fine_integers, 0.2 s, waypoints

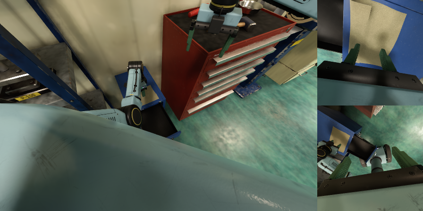R 499 -18 1044, 0 0 -100, 0 -100 0, 110. L 484 281 683, 0 -1 -100, 68 74 -1, 53. Camera 84 21 1289, 48 16 -86, 32 -95 0
49870,-1786,104368,31415,-1,1,11000,48376,28058,68266,11395,29233,-153,5335

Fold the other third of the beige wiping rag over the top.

49908,-1799,104312,31414,2,-1,11000,48409,28010,66120,11294,29253,-154,6135
